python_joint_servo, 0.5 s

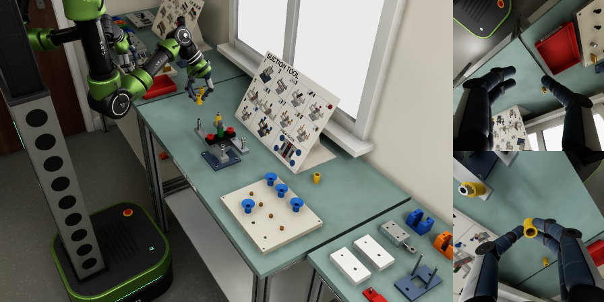R joints -21 -5 114 -34 -91 -120, 445 -142 157, -2 3 -100, -70 71 3, 10, tips 0 -14 145, 12 14 147, -12 13 146. L joints -36 -34 137 -46 -83 -97, 319 165 188, 26 -6 -96, 68 72 14, 42, tips 0 30 145, 12 -29 146, -12 -29 146. Torso joints 763. Base. Camera -212 -1302 970, 43 64 -63, 83 -56 -1
right.servo_j([-0.367, -0.085, 1.984, -0.600, -1.586, -2.090])
right.gripper.move(0.010)
right.move_thumb(0.000, -0.014, 0.145)
right.move_index(0.012, 0.014, 0.147)
right.move_middle(-0.012, 0.013, 0.146)
left.servo_j([-0.621, -0.598, 2.395, -0.796, -1.447, -1.689])
left.gripper.move(0.042)
left.move_thumb(0.000, 0.030, 0.145)
left.move_index(0.012, -0.029, 0.146)
left.move_middle(-0.012, -0.029, 0.146)
torso.move(0.763)
base.move(0.000, 0.000, 0.000)

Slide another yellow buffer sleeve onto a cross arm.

right.servo_j([-0.078, -0.272, 2.257, -0.481, -1.532, -2.368])
right.gripper.move(0.000)
right.move_thumb(0.000, -0.003, 0.141)
right.move_index(0.012, 0.004, 0.143)
right.move_middle(-0.012, 0.005, 0.143)
left.servo_j([-0.622, -0.597, 2.394, -0.798, -1.448, -1.688])
left.move_index(0.012, -0.028, 0.146)
left.move_middle(-0.012, -0.028, 0.146)
